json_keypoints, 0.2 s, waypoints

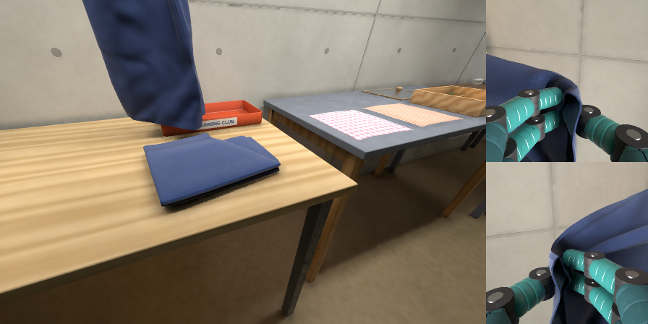R 760 -42 515, 93 9 -35, -34 -4 -94, 0, tips 0 -8 146, 12 4 146, -12 6 148. L 760 91 515, 93 -10 -35, 34 -4 94, 0, tips 0 5 146, 12 -12 145, -12 -9 148. Base. Head -20 32. Camera 193 -31 264, 80 -29 -53, -34 -94 0
{"right": {"points": [648.0, -53.2, 556.5, 763.5, -41.8, 524.3, 756.6, -42.5, 505.5], "thumb": [0.0, -8.3, 145.8], "index": [11.5, 4.5, 146.4], "middle": [-11.5, 5.5, 147.8]}, "left": {"points": [648.3, 102.9, 556.6, 763.7, 90.6, 524.3, 756.8, 91.4, 505.6], "thumb": [0.0, 4.9, 145.7], "index": [11.5, -12.0, 145.3], "middle": [-11.5, -9.3, 147.7]}, "base": [0.0, 0.0, 0.000], "head": [-0.349, 0.559]}

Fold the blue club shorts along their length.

{"right": {"points": [647.5, -53.2, 556.7, 763.1, -41.7, 524.8, 756.2, -42.4, 506.0], "thumb": [0.0, 24.1, 124.9], "index": [11.5, -19.3, 132.3], "middle": [-11.5, -21.8, 131.9]}, "left": {"points": [648.0, 103.1, 556.5, 763.4, 90.9, 524.5, 756.6, 91.7, 505.7], "thumb": [0.0, -10.4, 137.5], "index": [11.5, -3.5, 142.0], "middle": [-11.5, 5.9, 141.6]}}
